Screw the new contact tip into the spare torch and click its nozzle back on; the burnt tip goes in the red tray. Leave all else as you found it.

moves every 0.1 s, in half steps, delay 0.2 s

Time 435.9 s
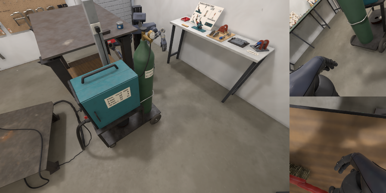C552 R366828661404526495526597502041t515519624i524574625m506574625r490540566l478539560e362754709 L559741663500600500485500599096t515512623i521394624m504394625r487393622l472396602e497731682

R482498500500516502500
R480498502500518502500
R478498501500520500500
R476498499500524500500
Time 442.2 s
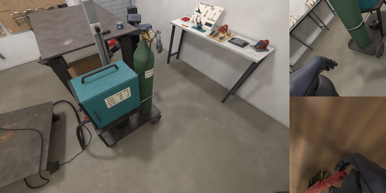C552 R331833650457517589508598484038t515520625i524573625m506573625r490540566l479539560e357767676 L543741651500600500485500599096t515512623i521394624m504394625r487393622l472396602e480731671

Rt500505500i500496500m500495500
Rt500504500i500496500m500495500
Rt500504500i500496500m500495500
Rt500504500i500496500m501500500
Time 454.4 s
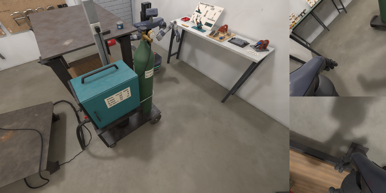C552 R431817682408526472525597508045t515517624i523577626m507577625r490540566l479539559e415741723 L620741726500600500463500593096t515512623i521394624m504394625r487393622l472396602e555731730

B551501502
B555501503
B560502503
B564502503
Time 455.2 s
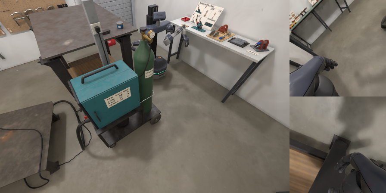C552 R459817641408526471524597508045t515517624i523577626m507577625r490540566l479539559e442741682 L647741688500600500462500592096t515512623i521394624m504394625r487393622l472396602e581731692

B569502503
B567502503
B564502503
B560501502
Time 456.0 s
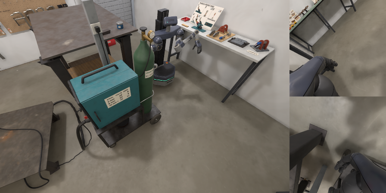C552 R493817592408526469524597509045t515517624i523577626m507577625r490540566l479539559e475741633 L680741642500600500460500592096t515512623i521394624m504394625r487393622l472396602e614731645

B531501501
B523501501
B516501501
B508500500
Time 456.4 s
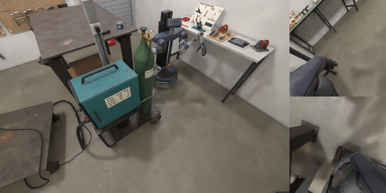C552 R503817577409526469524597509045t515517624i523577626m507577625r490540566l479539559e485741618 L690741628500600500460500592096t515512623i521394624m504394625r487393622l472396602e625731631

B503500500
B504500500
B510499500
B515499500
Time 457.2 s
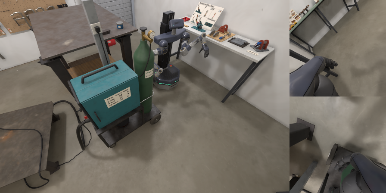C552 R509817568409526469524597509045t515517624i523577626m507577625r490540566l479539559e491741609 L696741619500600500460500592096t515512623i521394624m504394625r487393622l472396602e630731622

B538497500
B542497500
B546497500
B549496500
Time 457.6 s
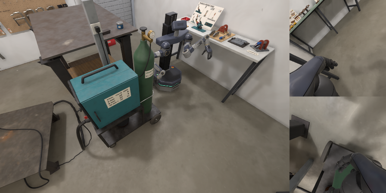C552 R516817556409526469524597509045t515517624i523577626m507577625r490540566l479539559e498741597 L703741607500600500460500591096t515512623i521394624m504394625r487393622l472396602e637731609

B553496500
B556496500
B559496501
B562496501
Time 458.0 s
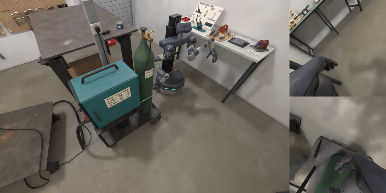C552 R527817537409526469524597509045t515517624i523577626m507577625r490540566l479539559e509741578 L713741588500600500460500591096t515512623i521394624m504394625r487393622l472396602e648731590

B564496500
B566495500
B568495500
B570495500
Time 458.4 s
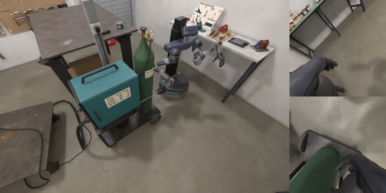C552 R540817513409526468524597509045t515517624i523577626m507577625r490540566l479539559e522741554 L727741565500600500460500591096t515512623i521394624m504394625r487393622l472396602e662731567

B571495500
B572495500
B573495500
B573495500
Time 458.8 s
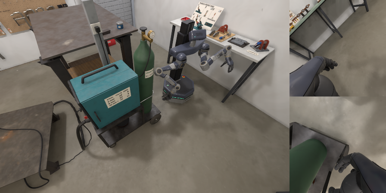C552 R556817487409526468524597509045t515517624i523577626m507577625r490540566l479539559e538741527 L742741538500600500460500591096t515512623i521394624m504394625r487393622l472396602e677731540

B573495501
B573495501
B572495500
B570495500
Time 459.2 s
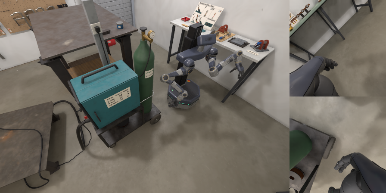C552 R572817458409526468524597509045t515517624i523577626m507577625r490540566l479539559e554741499 L758741510500600500459500591096t515512623i521394624m504394625r487393622l472396602e693731512

B569495500
B568495500
B566495500
B563495500
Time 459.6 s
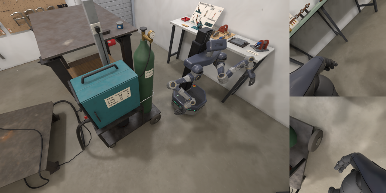C552 R587817431409526468524597509045t515517624i523577626m507577625r490540566l479539559e569741472 L774741483500600500459500591096t515512623i521394624m504394625r487393622l472396602e709731485

B560496500
B558496500
B555496500
B551497500
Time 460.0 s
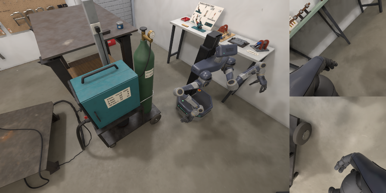C552 R601817407409526468524597509045t515517624i523577626m507577625r490540566l479539559e583741448 L788741458500600500459500591096t515512623i521394624m504394625r487393622l472396602e722731460

B548497500
B544497501
B540497501
B536497500
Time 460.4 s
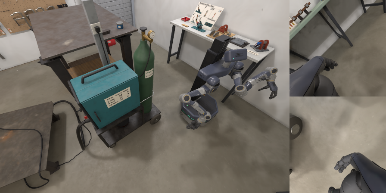C552 R613817387409526468524597509045t515517624i523577626m507577625r490540566l479539559e595741428 L799741438500600500459500591096t515512623i521394624m504394625r487393622l472396602e734731440

B531498500
B526498500
B522499500
B518499500
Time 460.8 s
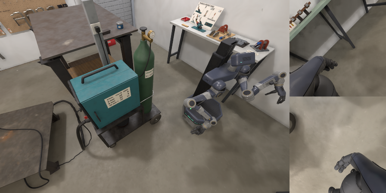C552 R621817372409526468524597509045t515517624i523577626m507577625r490540566l479539559e603741413 L807741424500600500459500591096t515512623i521394624m504394625r487393622l472396602e742731426

B513499500
B508499500
hold
hold
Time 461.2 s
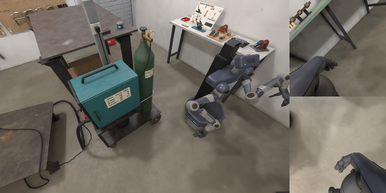C552 R625817365409526468524597509045t515517624i523577626m507577625r490540566l479539559e607741406 L812741417500600500459500591096t515512623i521394624m504394625r487393622l472396602e746731419

hold
B501500498
B505500494
B511500487
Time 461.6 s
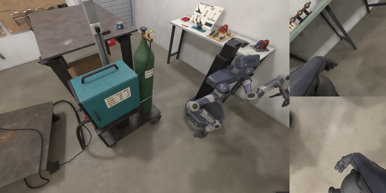C552 R625817365409526468524597509045t515517624i523577626m507577625r490540566l479539559e607741406 L812741417500600500459500591096t515512623i521394624m504394625r487393622l472396602e746731419

B517500480
B522500473
B527499467
B531499460
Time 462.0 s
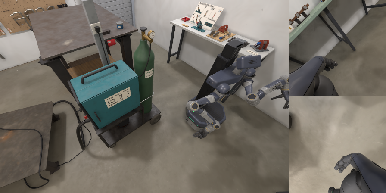C552 R624817364408526472525597508045t515517624i523577626m507577625r490540566l479539559e607741406 L812741409500600500463500593096t515512623i521394624m504394625r487393622l472396602e747731414

B536498454
B541498449
B545498444
B549498438
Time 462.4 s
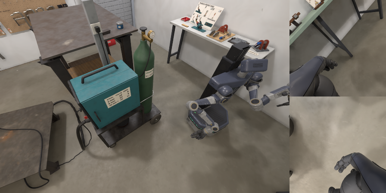C552 R617817364405526483525597505045t515517624i523577626m507577625r490540566l479539559e606741407 L810741386500600500474500597096t515512623i521394624m504394625r487393622l472396602e745731398

B553497433
B556496430
B558496427
B561496423
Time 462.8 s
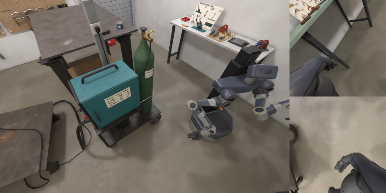C552 R608817364403526501526597500045t515517624i523577626m507577625r490540566l479539559e604741408 L801741350500600500492500600096t515512623i521394624m504394625r487393622l472396602e740731374

B563496421
B564496419
B565495418
B566495417
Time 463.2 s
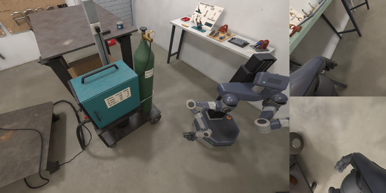C552 R596817367406526523525597494045t515517624i523577626m507577625r490540566l479539559e603741411 L781741308500600500516500599096t515512623i521394624m504394625r487393622l472396602e727731346

B566495416
B566495417
B565495418
B564496420
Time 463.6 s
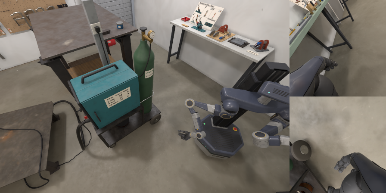C552 R584817373415526546523597488045t515517624i523577626m507577625r490540566l479539559e602741414 L748741270500600500540500592096t515512623i521394624m504394625r487393622l472396602e706731320

B562496422
B560496425
B557496428
B554497431
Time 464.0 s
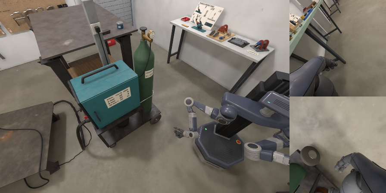C552 R576817380427526563520597483045t515517624i523577626m507577625r490540566l479539559e602741417 L713741244500600500559500581096t515512623i521394624m504394625r487393622l472396602e679731300

B551497435
B547498440
B543498446
B539498451
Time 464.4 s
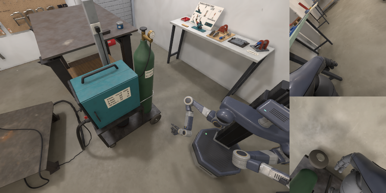C552 R569817391445526579515597479045t515517624i523577626m507577625r490540566l479539559e603741419 L669741225500600500577500564096t515512623i521394624m504394625r487393622l472396602e653731289

B535499457
B529499463
B524499469
B519500476
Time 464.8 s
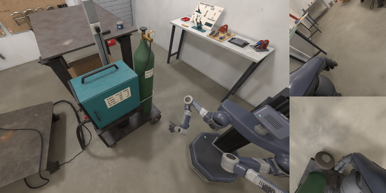C552 R566817397456526586512597477045t515517624i523577626m507577625r490540566l479539559e604741421 L642741220500600500585500553096t515512623i521394624m504394625r487393622l472396602e634731284

B514500483
B508500490
B504500496
B505500499
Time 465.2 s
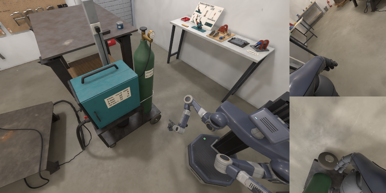C552 R564817402464526590510597476045t515517624i523577626m507577625r490540566l479539559e604741422 L624741218500600500589500545096t515512623i521394624m504394625r487393622l472396602e623731283

B512500500
B522500500
B530500500
B538500499
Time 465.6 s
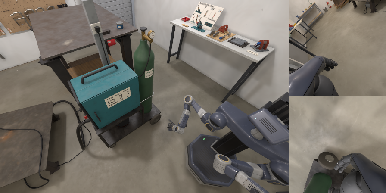C552 R563817402465526590510597476045t515517624i523577626m507577625r490540566l479539559e602741421 L622741217500600500590500544096t515512623i521394624m504394625r487393622l472396602e620731282

B545500499
B551500499
B556500499
B560500499
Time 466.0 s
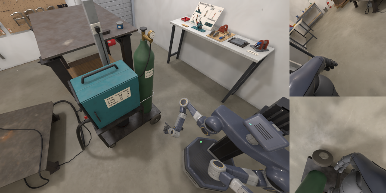C552 R549817392465526590510597476045t515517624i523577626m507577625r490540566l479539559e589741411 L608741207500600500590500544096t515512623i521394624m504394625r487393622l472396602e607731273

B564500499
B567500499
B569500499
B569500499
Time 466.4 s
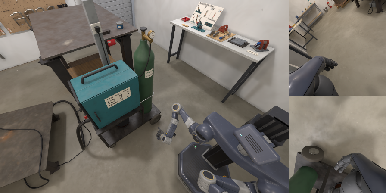C552 R528817377465526590510597476045t515517624i523577626m507577625r490540566l479539559e568741396 L586741192500600500590500544096t515512623i521394624m504394625r487393622l472396602e586731257

B567500498
B565500498
B563500499
B559500499
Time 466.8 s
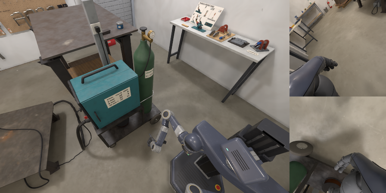C552 R507817362466526590510597476045t515517624i523577626m507577625r490540566l479539559e544741379 L564741177500600500590500543096t515512623i521394624m504394625r487393622l472396602e561731240

B554500499
B548500499
B542500500
B534500500
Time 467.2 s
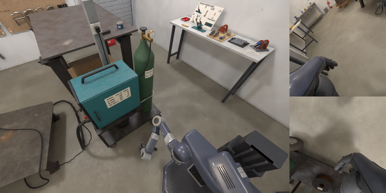C552 R483817345466526590510597476045t515517624i523577626m507577625r490540566l479539559e523741364 L539741160500600500590500543096t515512623i521394624m504394625r487393622l472396602e540731225

B526500499
B518500499
B510500500
hold
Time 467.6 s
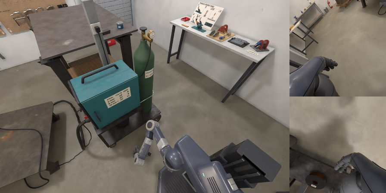C552 R470817336466526591510597476045t515517624i523577626m507577625r490540566l479539559e511741355 L526741151500600500590500543096t515512623i521394624m504394625r487393622l472396602e527731216

hold
hold
hold
hold
